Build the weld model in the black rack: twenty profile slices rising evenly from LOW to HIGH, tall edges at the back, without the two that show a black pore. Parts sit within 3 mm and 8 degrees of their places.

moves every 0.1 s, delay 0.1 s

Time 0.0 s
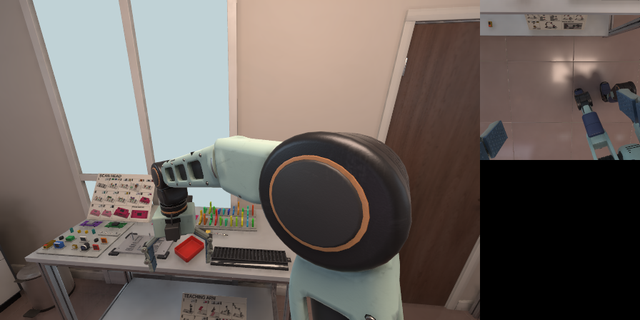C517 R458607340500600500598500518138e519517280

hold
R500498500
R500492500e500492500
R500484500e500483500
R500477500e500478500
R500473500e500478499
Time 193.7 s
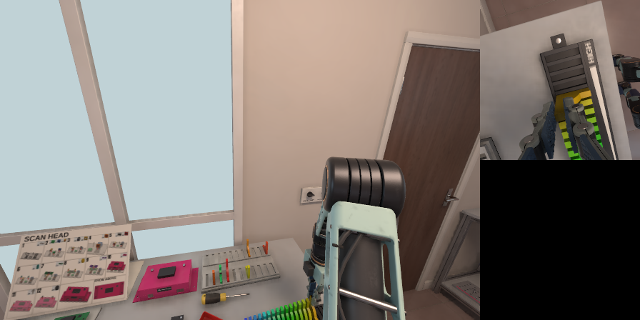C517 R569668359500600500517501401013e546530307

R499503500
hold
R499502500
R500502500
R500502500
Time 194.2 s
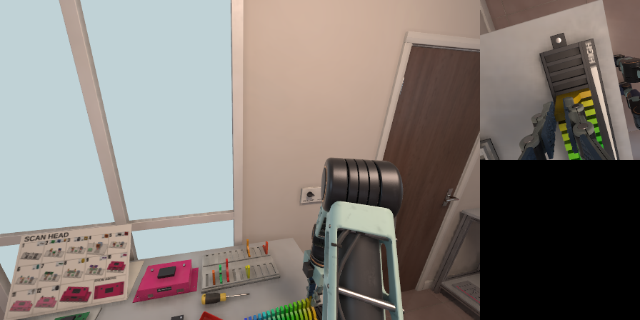C517 R569669359500600500517500401013e546531308

R500502500
R499502500
hold
hold
R500501500500500500514
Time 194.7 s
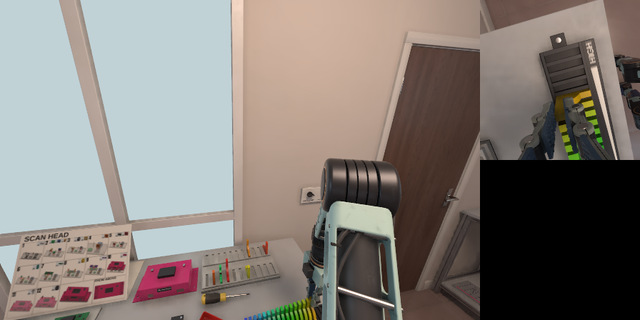C517 R569670359500600500517500401013e546531309

hold
hold
hold
hold
hold
R500495500
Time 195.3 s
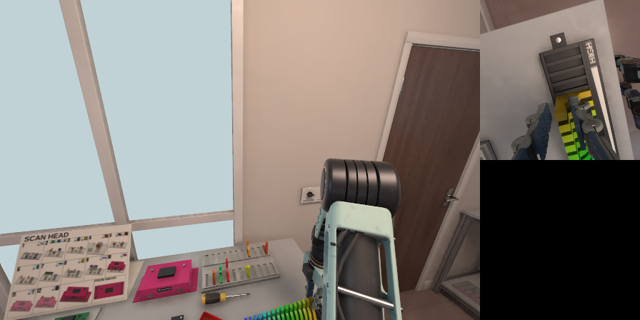C517 R569670359500600500517500401027e546531309

R500489500
R500481500
R498475502
R490476512
R482481524
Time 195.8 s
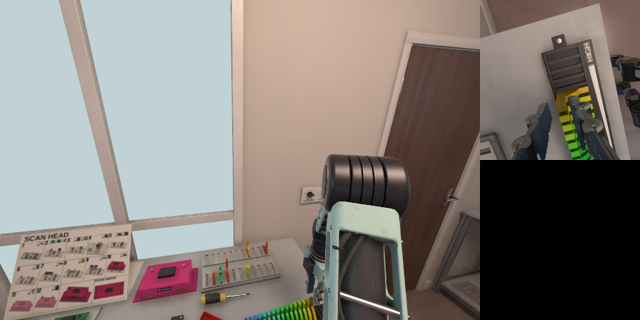C517 R568661360500600501517501401027e543527304

R474491531
R471498535
R471501536
R472501537
R472501537
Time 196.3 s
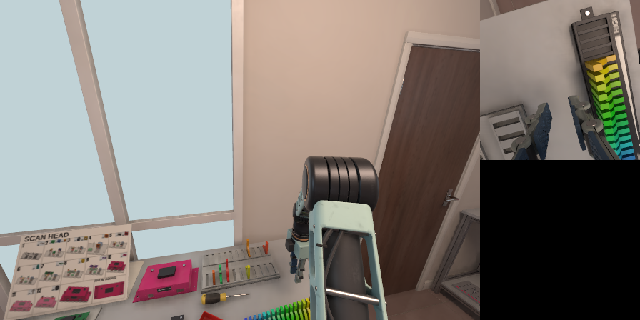C517 R553657378500600500517500401027e536532313

R472501537
R472501536
R473500536
R473500536
R472501537501499500500
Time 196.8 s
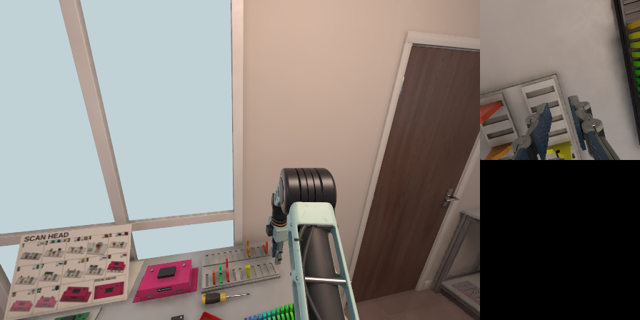C517 R538658398500600500517500401027e530542325

R471501537
R471500537
R471500536
R472501536
R472502536
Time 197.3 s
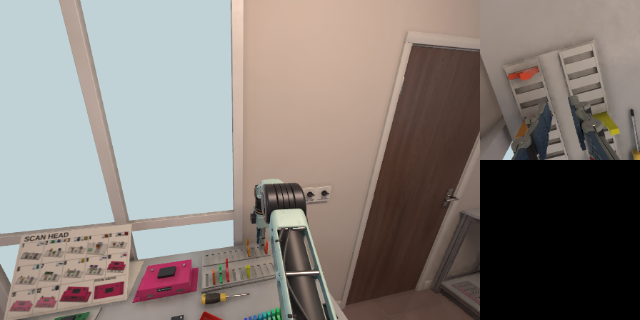C517 R522658418500600500518500402027e523558337

R473505535
R480514525
R489522515
R496521507
R499516503
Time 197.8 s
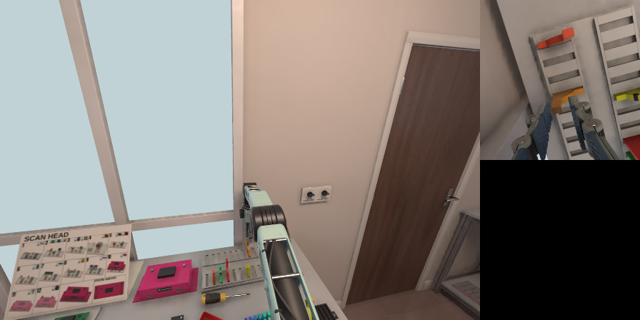C517 R512665431500600500518500402027e519578345

R500510500500500500500
R500506500
hold
R500501500
R500501500
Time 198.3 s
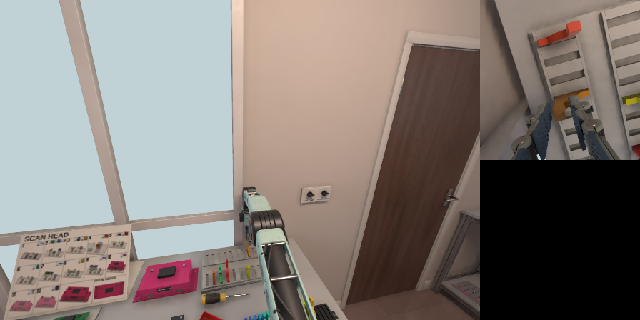C517 R512669432500600500518500402027e519580346

hold
hold
hold
R500500500500500500482
hold
hold
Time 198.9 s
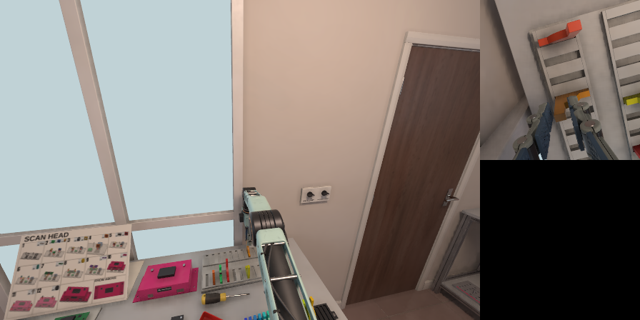C517 R512669432500600500518500402014e518580346

hold
hold
R500500500500500500495
hold
hold
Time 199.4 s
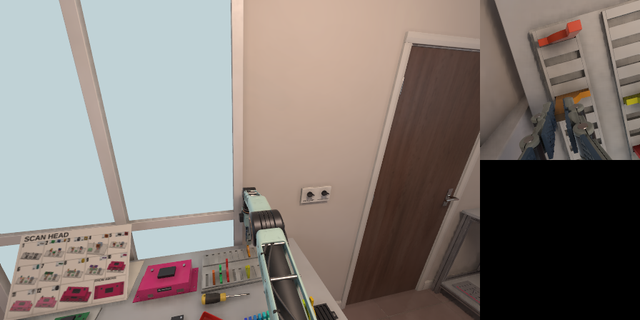C517 R512669432500600500518500402013e518580346

R500495500
R500489500
R500480500
R500473499
R505467494
R510462488
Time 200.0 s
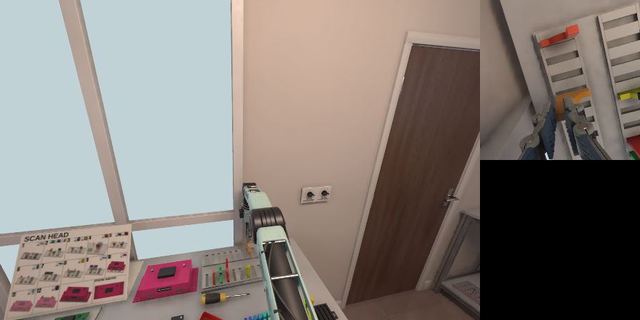C517 R512659431500600500518500402013e519573344

R518465480
R523471474
R527480469e516458476
R528486466
R529491465
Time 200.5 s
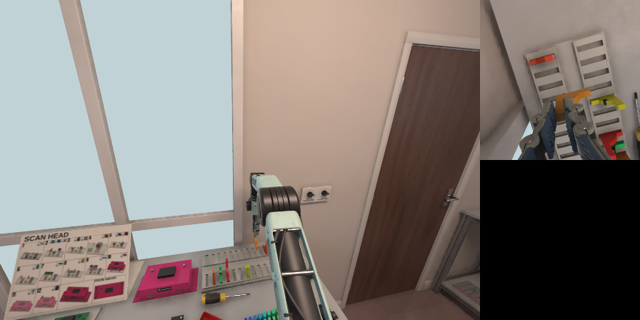C517 R524644418500600501518501402013e525549331

R528495465
R528498465
R530500464
R530501464
R529501465
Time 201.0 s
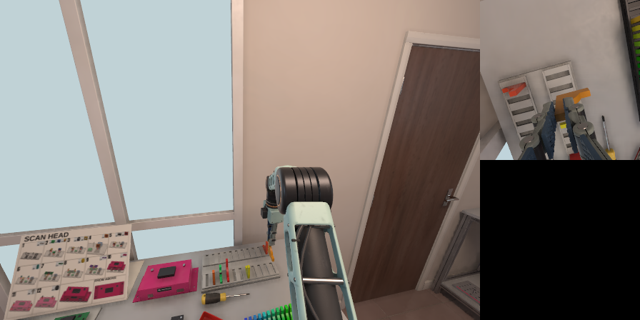C517 R539642398500600500518500402013e532535317

R529500466
R530500465
R531499465
R530499465499501500500
R530499464
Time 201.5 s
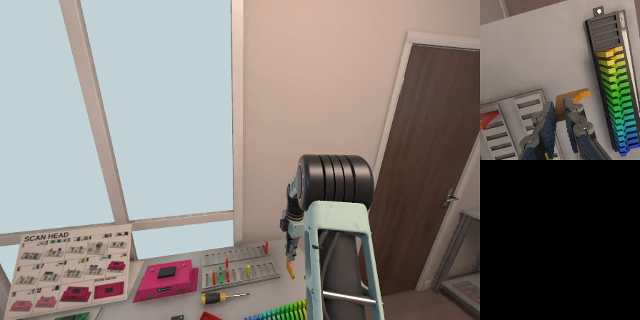C517 R556642379500600501517500402013e537527305

R530500464
R530503465
R528509468
R519524479
R509538492
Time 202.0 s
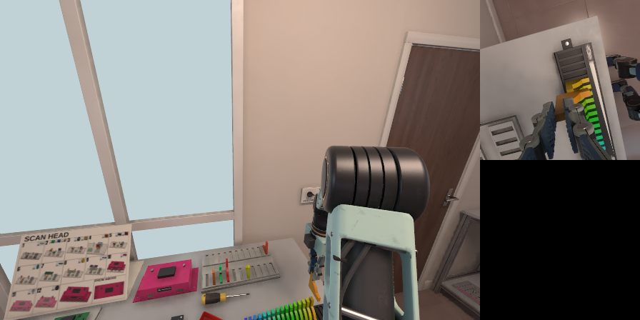C517 R571645361500600500517500401013e541524298

R503541499
R501535500
R500525499
R500518500
R500510500
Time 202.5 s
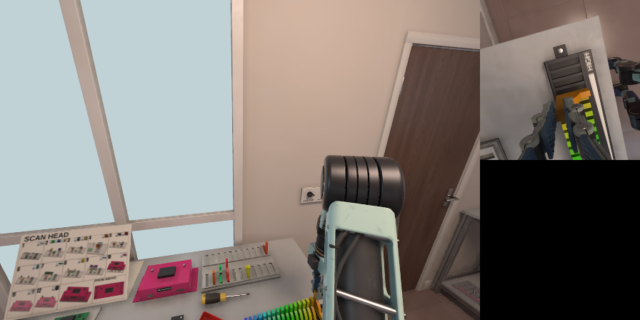C517 R573664360500600499517499401013e545530307

R499505500
R499502500
R500501501
hold
hold
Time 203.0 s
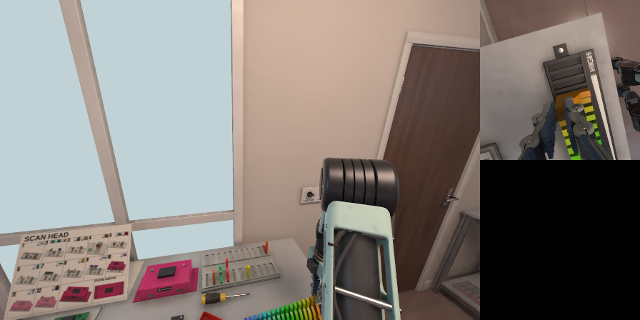C517 R573666360500600500517500401013e545530308

hold
R500501500
R501502499
R501502499
R501502499
hold
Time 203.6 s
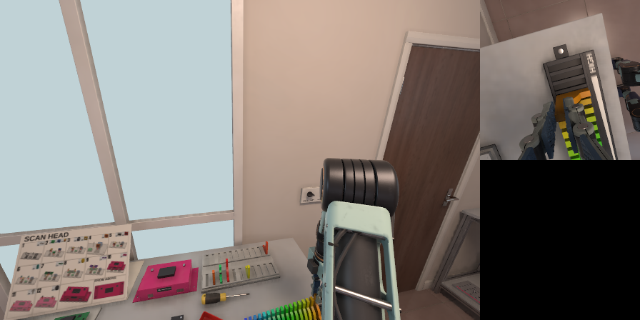C517 R573667360500600500517500401013e545531308

R501502500
R501502500
R501502500
R501503500501500500500
R500503500
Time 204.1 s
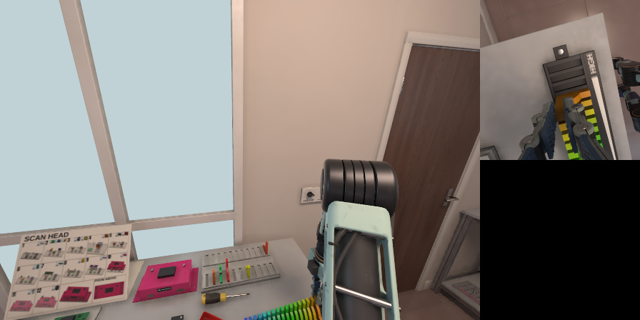C517 R573668360500600500517500401013e546531309

R500502500
R500502500
R500502500
R500502500
hold
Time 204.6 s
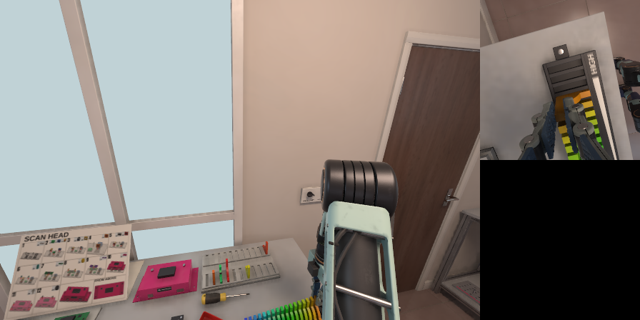C517 R573669360500600500517500401013e546532310

hold
R500501500500500500515
R500501500500500500514
hold
hold
hold
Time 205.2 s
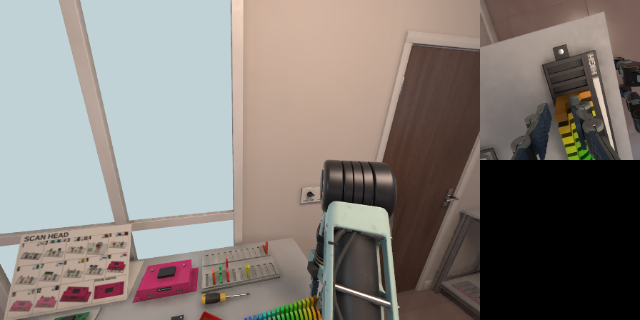C517 R573669360500600500517500401027e546532310

hold
R500495500
R500489500
R498481501
R494476502
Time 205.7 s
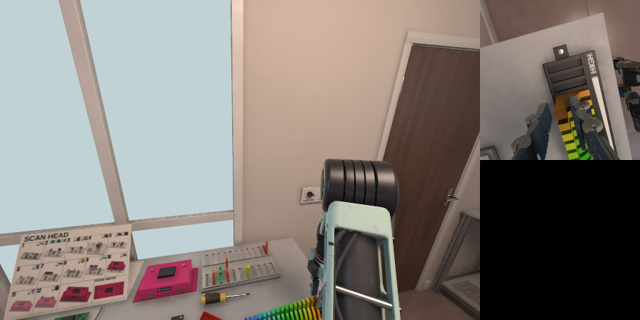C517 R573666360500600500517500401027e545530307

R481477505
R467483508e486492491
R458491510
R456497511
R455500511
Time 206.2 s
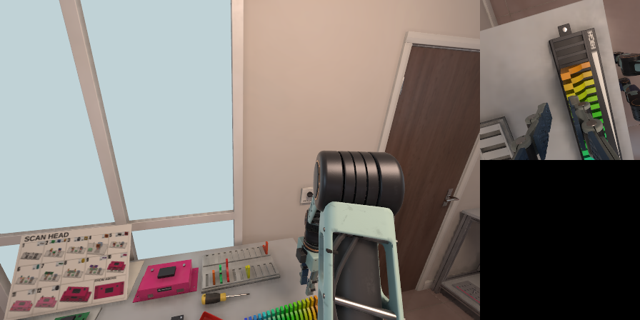C517 R558657364500600500517500401027e536526303

R454500511
R454500511500499500500
R453500511
R453501512
R455501511
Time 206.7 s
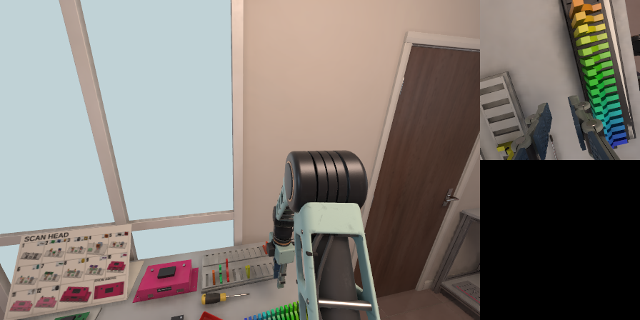C517 R532657370501600500518500402027e526527306

R456501511500500501500
R456500511
R455499511
R454499510
R454499510
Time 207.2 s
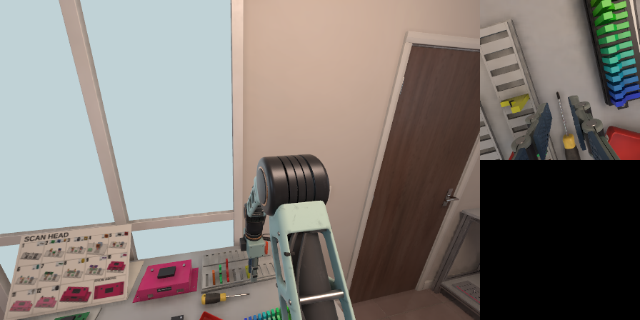C517 R508657376501600500517500402027e516530310

R453499511
R454500512
R455501512
R455503512e483514512
R456506511
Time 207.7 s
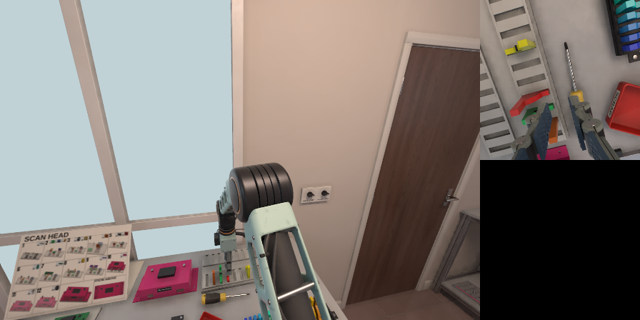C517 R483657382501600500517500402027e505537315

R468515509
R480522505
R492521502
R498516500
R501511499
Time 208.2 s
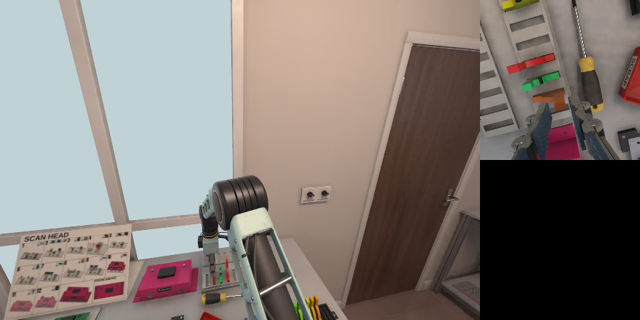C517 R470666386501600500518500402027e499544320

R501507500500499500500
R500503500
R500502500
hold
hold
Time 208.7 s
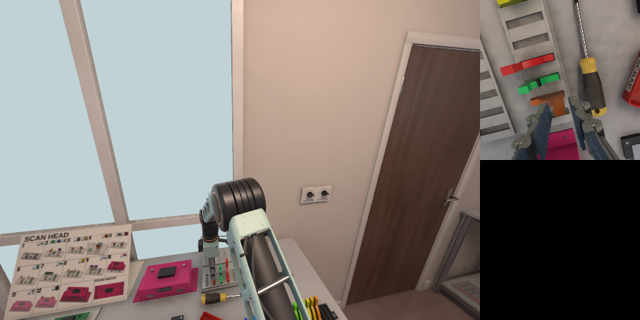C517 R470669385500600500518500402027e499545321

hold
R500500500500500500482
hold
hold
hold
hold
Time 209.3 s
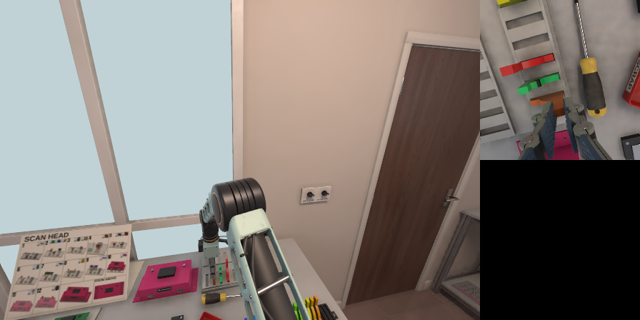C517 R470669385500600500518500402013e499545321

R500500500500500500495
hold
hold
R500494500
R500487500
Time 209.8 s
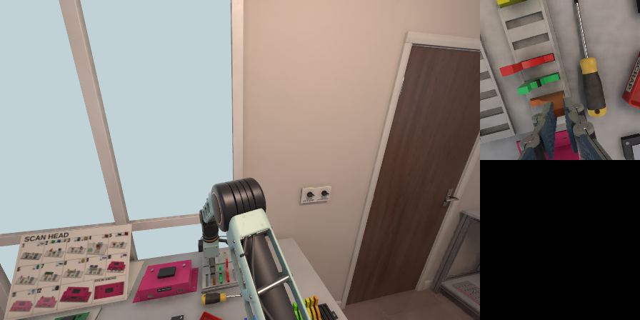C517 R470668385500600500518500402013e499545321

R501479500500498500500
R502472500500494500500
R507468499500489500500
R513468497500484500500
R518472496499482500500
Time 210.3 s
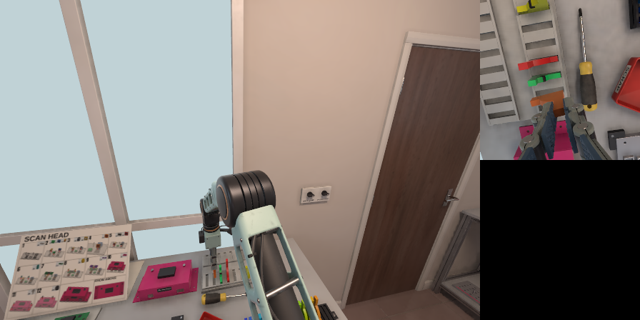C517 R473653385500600501534500406013e504537315

R520478496499481500500
R522484495499481500500
R523488495500481500500
R523491494500482500500
R522492495500481500500
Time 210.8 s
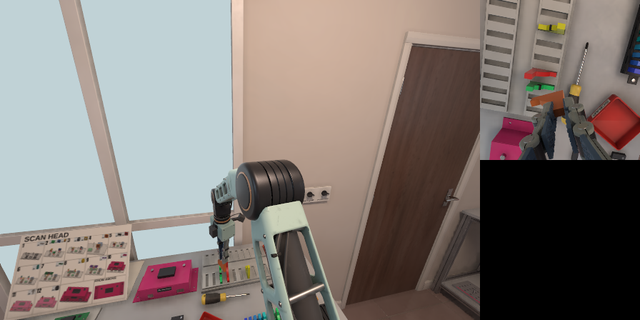C517 R484645382500600500562500422013e511532311

R522493496499481499500
R522496496499482499500
R522498495500482500500
R523499494500481500500
R523499495500481500500
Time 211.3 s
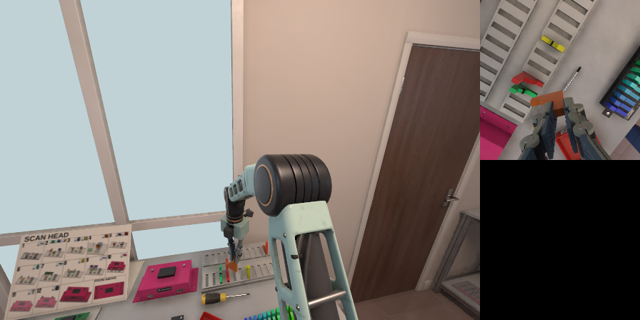C517 R497642379500600500588500452013e520528306

R524500495499482500500
R524500494499482500500
R524499494500481500500
R524499494500481499500
R523500495500482499500
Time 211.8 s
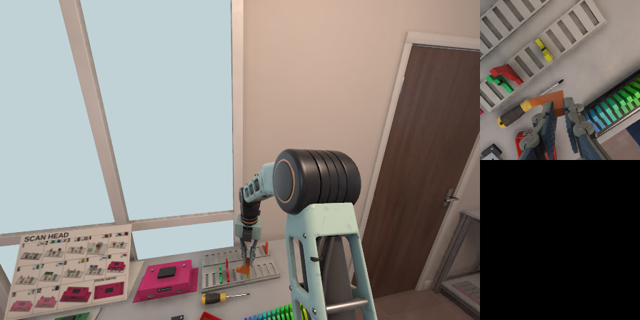C517 R511642376500600500599500486013e527525303

R523500495500481500500
R523500495500481500500
R523500494500481500500
R523501494500481500500
R524500495500482500500
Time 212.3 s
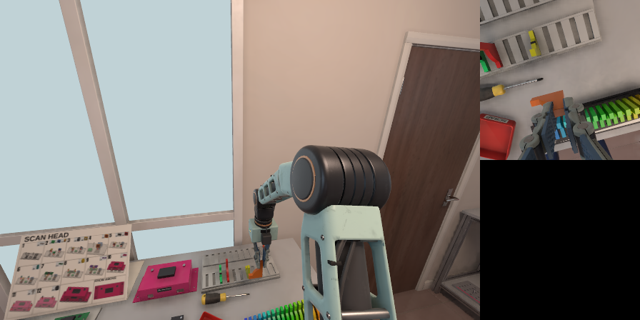C517 R522642373500600500598500519013e532524300

R524500495500481500500
R523499495500481499500
R522499495500481499500
R522500495499481500500
R523500494499481500500
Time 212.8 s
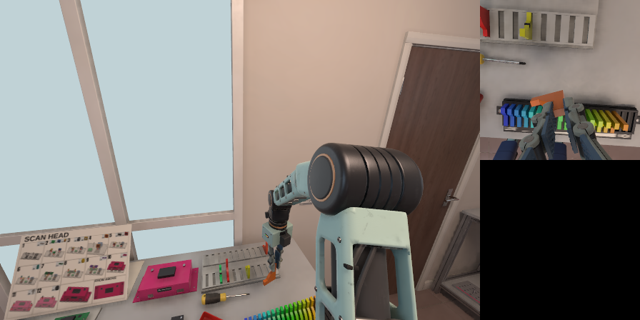C517 R537642370500600500583500555013e538523297

R523500494500482500500
R523500494500482500500e513500494
R524499494500481500500
R524499495500481500500
R523499495500481500500
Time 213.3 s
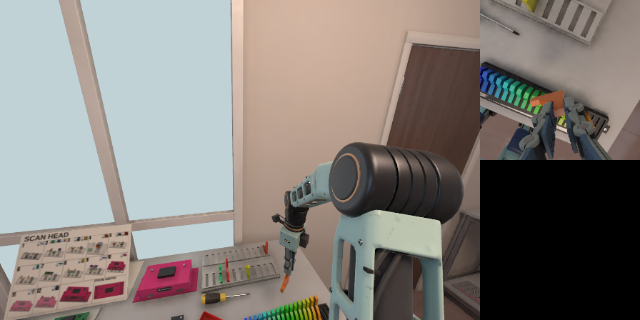C517 R550642366500600500558500581013e544523294

R523500495500481499500
R524501495500481499500
R523501495500481500500
R523501495500482500500
R523501495500482500500
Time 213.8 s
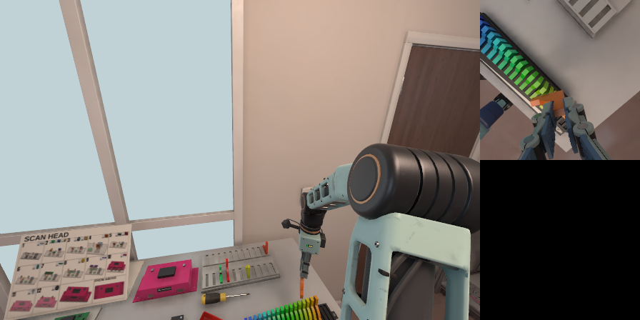C517 R563642363500600500526500597013e549523292

R523501495500481500500
R524501495500481500500
R523503495500481500500
R521508495500482499500
R515522496500487499500
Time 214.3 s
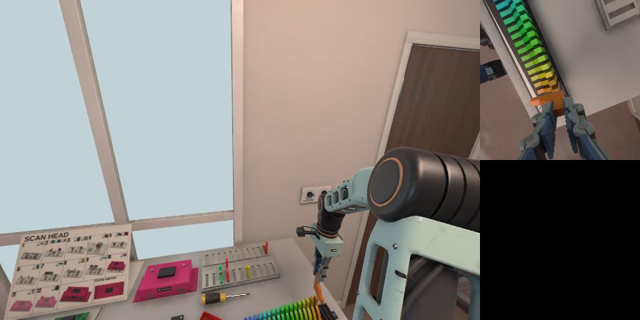C517 R576644361500600500490500600013e555524291

R508535497500493500500
R503539499500496500500
R500535500
R500527499
R500519500
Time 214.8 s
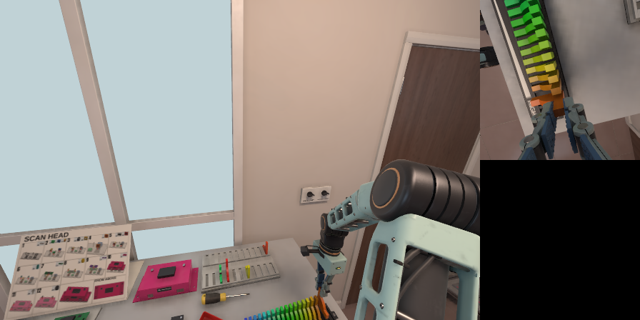C517 R578662360500600500483500599013e563531299

R499511500
R499506500
R500502500
R501501500
hold
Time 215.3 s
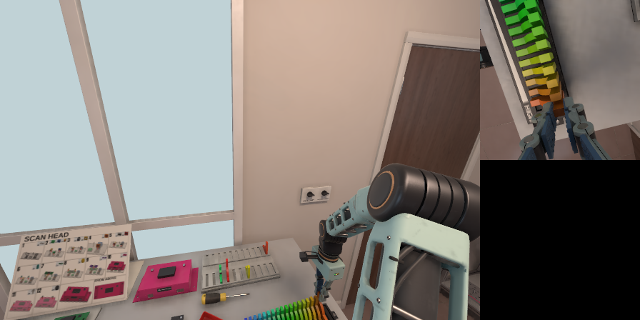C517 R577666360500600500483500599013e563532301

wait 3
R500501500
hold
R500502500
R500502500
R500502500
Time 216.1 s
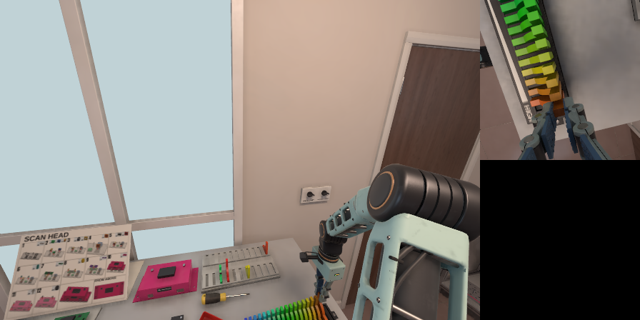C517 R578666360500600500483500599013e564533301

R500502500
R500502500
R500502500
R500502500
R500502500
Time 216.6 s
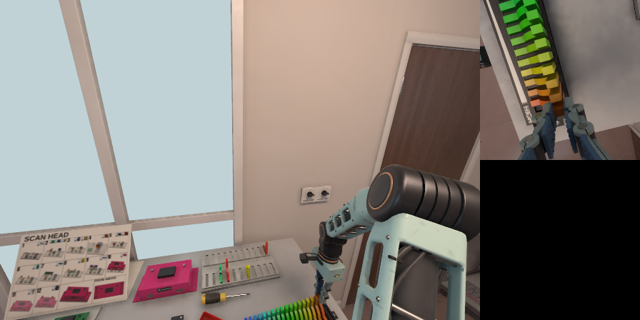C517 R578668360500600500483500599013e564533302

R500502500
R500502500
R500502500
hold
hold
